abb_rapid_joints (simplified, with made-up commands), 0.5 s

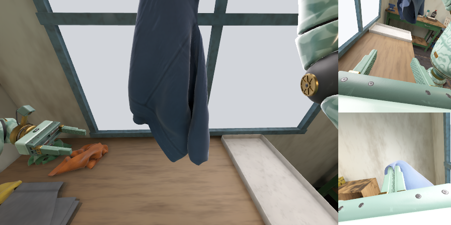R joints 114 8 -21 49 151 -88 -3, 469 -38 1623, -17 96 21, 99 17 1, 3. L joints 33 48 2 87 164 -120 -25, 460 315 1095, 6 -97 -26, -100 -6 0, 77. Torso joints 340. Base. Head 0 32. Camera 155 0 1398, 85 0 -53, 0 -100 0
T_ROB_R: MoveAbsJ [114.1,8.5,-20.7,49.5,150.6,-88.2,-3.3], v10, fine, tool0;
T_ROB_R: g_MoveTo 2.7;
T_ROB_L: MoveAbsJ [32.7,48.0,2.1,86.6,163.5,-119.5,-24.9], v10, fine, tool0;
T_ROB_L: g_MoveTo 76.9;
Set_torso [339.6];
Set_base [0.0,0.0,0.0];
Set_head [0.0,32.0];

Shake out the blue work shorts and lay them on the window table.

T_ROB_R: MoveAbsJ [114.0,8.5,-20.7,49.5,150.6,-88.0,-3.3], v10, fine, tool0;
T_ROB_R: g_MoveTo 0.2;
Set_base [-0.2,0.1,0.0];
